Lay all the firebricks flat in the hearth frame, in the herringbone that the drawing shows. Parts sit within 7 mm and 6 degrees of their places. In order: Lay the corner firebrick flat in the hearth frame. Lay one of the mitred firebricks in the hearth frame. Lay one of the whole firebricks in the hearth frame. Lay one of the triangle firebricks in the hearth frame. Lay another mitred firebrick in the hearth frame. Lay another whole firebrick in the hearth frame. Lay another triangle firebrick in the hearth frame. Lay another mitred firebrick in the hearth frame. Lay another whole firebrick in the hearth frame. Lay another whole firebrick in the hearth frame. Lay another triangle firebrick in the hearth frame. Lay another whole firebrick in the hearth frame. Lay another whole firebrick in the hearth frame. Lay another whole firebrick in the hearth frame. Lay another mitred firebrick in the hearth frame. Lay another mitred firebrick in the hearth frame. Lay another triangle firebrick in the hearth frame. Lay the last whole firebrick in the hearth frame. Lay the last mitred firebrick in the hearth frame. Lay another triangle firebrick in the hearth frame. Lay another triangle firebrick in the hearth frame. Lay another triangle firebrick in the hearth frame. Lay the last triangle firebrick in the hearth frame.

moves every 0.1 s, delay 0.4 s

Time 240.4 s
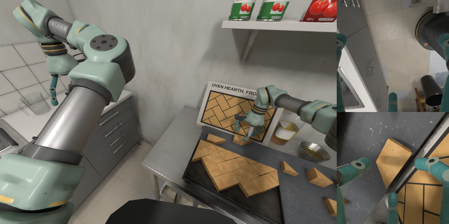C539 R604629358497600493547508588076t500454647i540523646m460523646e610555292 L407561354500600501599500486142t500582647i571459647m429459647e464520319

hold
hold
hold
hold
R499498497
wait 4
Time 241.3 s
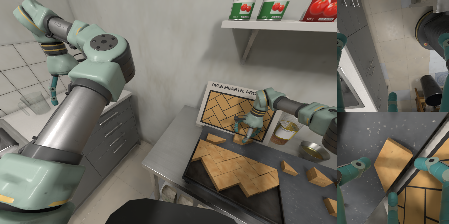C539 R604631358497600493547508588076t500454647i540523646m460523646e610556292 L407561354500600501599500486142t500582647i571459647m429459647e464520319

R499500499500500499500
R498502499
R498505499
R498506499
R498507499
R499507499
R499506499
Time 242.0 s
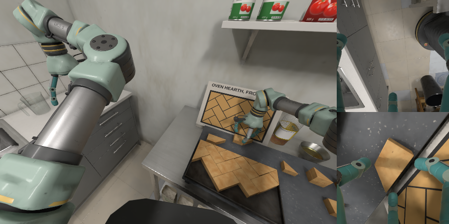C539 R604631358497600493548508588076t500454647i540523646m460523646e610556292 L407561354500600501599500486142t500582647i571459647m429459647e464520319

R499506499500500500500
R499506499
R499506498
hold
hold
